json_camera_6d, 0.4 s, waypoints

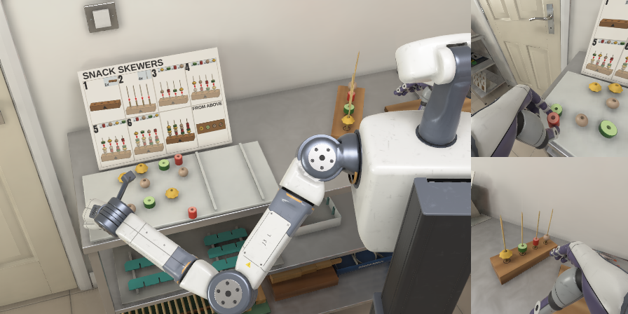R 512 -154 1746, -47 65 60, -30 -75 58, 96, tips 15 -12 123, 21 106 124, 4 106 125, -13 107 122, -28 104 102. L -326 155 1556, 21 30 93, 92 27 -29, 10, tips 15 -29 124, 15 -62 126, 7 -45 65, -10 -41 58, -22 -41 52. Base. Camera 1261, -1 -72 -69
{"right": {"position": [0.512, -0.154, 1.746], "rotation": [-0.829, -0.096, -0.551, -0.301, -0.753, 0.585], "gripper": 0.096, "thumb": [0.015, -0.012, 0.123], "index": [0.021, 0.106, 0.124], "middle": [0.004, 0.106, 0.125], "ring": [-0.013, 0.107, 0.122], "little": [-0.028, 0.104, 0.102]}, "left": {"position": [-0.326, 0.155, 1.556], "rotation": [0.335, -0.916, 0.220, 0.918, 0.265, -0.294], "gripper": 0.010, "thumb": [0.015, -0.029, 0.124], "index": [0.015, -0.062, 0.126], "middle": [0.007, -0.045, 0.065], "ring": [-0.010, -0.041, 0.058], "little": [-0.022, -0.041, 0.052]}, "base": [0.000, 0.000, 0.000]}

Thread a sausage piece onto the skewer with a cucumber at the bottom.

{"right": {"position": [0.512, -0.154, 1.747], "rotation": [-0.829, -0.097, -0.551, -0.301, -0.753, 0.585], "gripper": 0.096, "thumb": [0.015, -0.012, 0.123], "index": [0.021, 0.106, 0.124], "middle": [0.004, 0.106, 0.125], "ring": [-0.013, 0.107, 0.122], "little": [-0.028, 0.104, 0.102]}, "left": {"position": [-0.280, 0.087, 1.583], "rotation": [0.334, -0.917, 0.219, 0.918, 0.264, -0.294], "gripper": 0.000, "thumb": [0.016, -0.036, 0.122], "index": [0.016, -0.055, 0.124], "middle": [0.007, -0.045, 0.064], "ring": [-0.010, -0.041, 0.058], "little": [-0.021, -0.041, 0.052]}, "base": [0.000, 0.000, 0.000]}
